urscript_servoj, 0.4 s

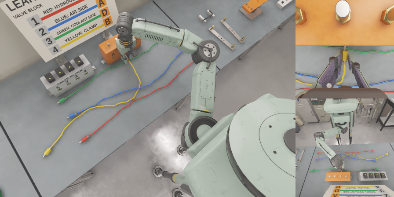R joints 51 106 -82 91 107 -97 44, 756 -26 60, 0 1 -100, -2 -100 -1, 17. Torso joints 580. Base. Camera 313 264 902, 22 -26 -94, -63 -78 7
servoj([0.8838, 1.8483, -1.4350, 1.5928, 1.8593, -1.6893, 0.7659])
rq_move(218)
set_torso([0.580])
set_base([0.000, 0.000, 0.0000])

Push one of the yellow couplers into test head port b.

servoj([0.8543, 1.8530, -1.4537, 1.5474, 1.8567, -1.6923, 0.7466])
rq_move(255)
set_torso([0.582])
